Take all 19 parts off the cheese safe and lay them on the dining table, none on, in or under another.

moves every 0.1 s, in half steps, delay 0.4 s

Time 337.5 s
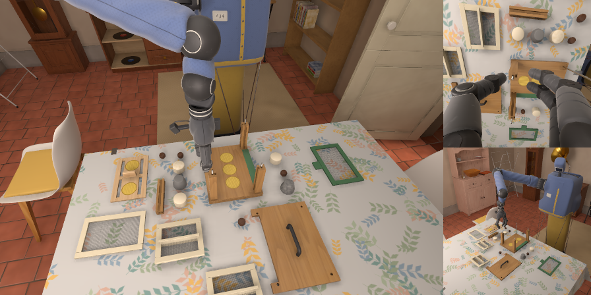C547 R488638362500600500485500599043t500467677i515532678m485532678e398523423

hold
R503500503500500500500
hold
R501500504
hold
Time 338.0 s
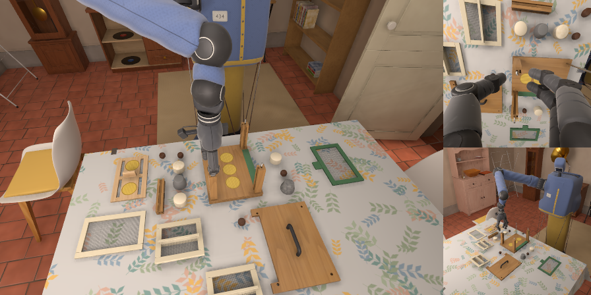C547 R490641361500600500484500599043t500467677i515532678m485532678e400524421

hold
R504522505
R506544504t500505499i500497500m500497500
R504562505t500505499i500496500m500496500
R503564503t500505500i500496500m500496500
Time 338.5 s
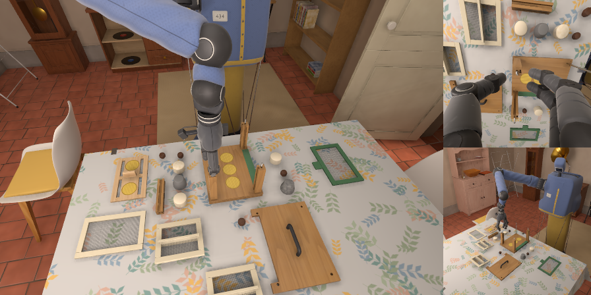C547 R490641361500600500484500599043t500467677i515532678m485532678e400524422

R501558504t500504500i500496500m500496500
R502542506t500504500i500496500m500496500
R501524504t500504500i500496500m500496500
Rt500504500i500496500m500496500e533516485
Rt500504500i500496500m500496500
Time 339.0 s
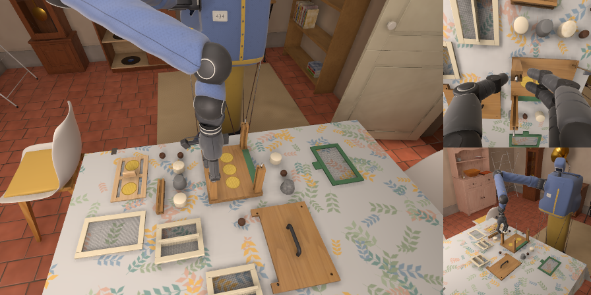C547 R491654361500600500484500599034t500472676i515528678m485528678e401532418

R503498503500498500500t500499500i500496500m500496500
R501500504t500501500i500501500m500501500
R501500504500500500500t500504498i500499499m500499499
Rt500508498i500497499m500497499
Rt500508497i500495498m500495498
